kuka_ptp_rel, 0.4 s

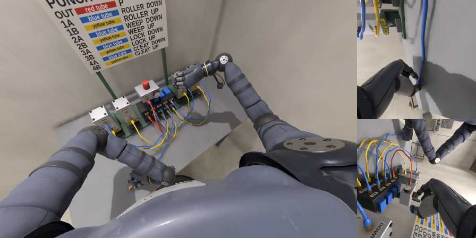R joints 31 38 -18 96 101 -74 -125, 564 -159 290, 68 53 -50, -61 79 0, 12, tips 15 28 124, 15 66 125, 7 44 75, -10 40 66, -21 39 60. L joints 60 -1 -139 102 66 -114 138, 217 183 15, -36 71 -61, -89 -45 0, 1, tips 15 -36 124, 16 -59 126, 6 -44 64, -9 -41 57, -21 -41 51. Torso joints 854. Base. Camera 116 -21 700, 50 -16 -85, -30 -95 0

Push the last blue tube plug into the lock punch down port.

R: PTP_REL {A1 0.04, A2 0.06, A3 0.06, A4 0.03, A5 0.08, A6 -0.05, A7 0.05}
R: GRIP(11.3)
L: PTP_REL {A1 5.88, A2 -3.13, A3 -0.03, A4 6.01, A5 4.40, A6 -0.85, A7 1.22}
L: GRIP(0.0)
L: SET_index({index_x 0.0, index_y 1.2, index_z -0.6})
L: SET_ring({ring_x -0.8, ring_y -1.7, ring_z -1.3})
L: SET_little({little_x -0.3, little_y -1.1, little_z -1.1})
SET_torso({t1 -0.8})
